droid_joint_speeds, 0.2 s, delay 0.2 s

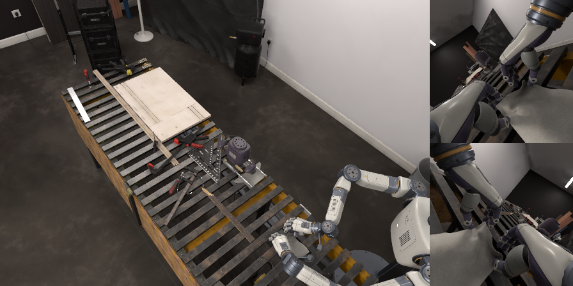R joints 95 5 -103 83 -143 80 -82, 666 59 875, 35 -5 -93, 92 -13 36, 24, tips 15 27 124, 21 66 125, 4 67 126, -13 67 122, -28 69 109. L joints 66 25 -40 56 94 -70 -54, 718 130 876, 14 -33 -93, -36 86 -36, 25, tips 15 -27 124, 21 -67 126, 4 -66 126, -13 -67 122, -28 -69 109. Torso joints 559. Base. Camera 977 853 2492, 10 -63 -77, -98 -20 4

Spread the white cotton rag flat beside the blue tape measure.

[0.05, 0.10, -0.05, 0.04, -0.14, -0.06, 0.03, 0.75, 0.000, 0.000, 0.000, 0.000, 0.000, 0.000, 0.000, 0.000, 0.000, 0.000, 0.000, 0.000, 0.000, 0.000, 0.000, 0.12, -0.18, 0.07, -0.33, 0.05, 0.03, -0.19, 0.75, 0.000, 0.000, 0.000, 0.000, 0.000, 0.000, 0.000, 0.000, 0.000, 0.000, 0.000, 0.000, 0.000, 0.000, 0.000, 0.000, 0.000, 0.000, 0.00]
